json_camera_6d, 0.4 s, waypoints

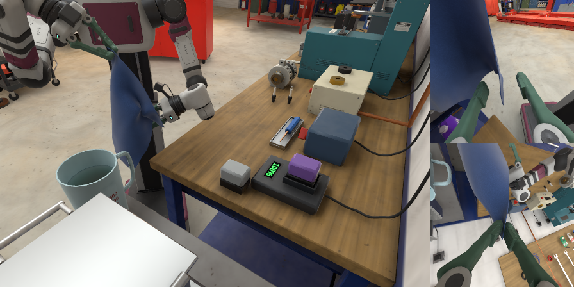R -263 -230 632, 75 51 42, 40 -86 33, 1. L -246 -69 839, -90 42 9, -26 -69 67, 55. Camera 1453, 0 -81 -59
{"right": {"position": [-0.263, -0.230, 0.632], "rotation": [-0.528, 0.085, 0.845, 0.395, -0.856, 0.333], "gripper": 0.001}, "left": {"position": [-0.246, -0.069, 0.839], "rotation": [-0.343, -0.580, -0.738, -0.264, -0.695, 0.669], "gripper": 0.055}}

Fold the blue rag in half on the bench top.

{"right": {"position": [-0.263, -0.230, 0.632], "rotation": [-0.528, 0.085, 0.845, 0.395, -0.856, 0.333], "gripper": 0.000}, "left": {"position": [-0.246, -0.069, 0.839], "rotation": [-0.343, -0.581, -0.738, -0.264, -0.695, 0.669], "gripper": 0.055}}
